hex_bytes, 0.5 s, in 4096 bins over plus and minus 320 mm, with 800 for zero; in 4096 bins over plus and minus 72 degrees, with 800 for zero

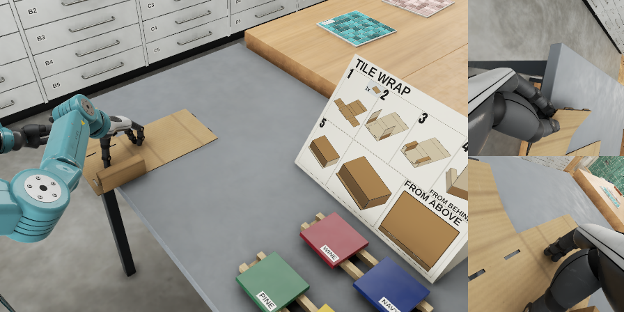R -289 760 847, 1 100 2, 57 -2 82, 90, tips 13 -8 124, 21 98 127, 4 97 124. L -457 746 923, 94 -5 33, 14 -82 -55, 0, tips 16 -40 124, 21 -54 125, 4 -53 125. Base. Camera 775, 0 68 74, 100 0 0

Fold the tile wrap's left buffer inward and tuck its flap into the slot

8008008008008008000CD8008008008008008008008008007ED90484292A6E2D3EFFF80E7A27BF7FB8477D58058247EC800800800
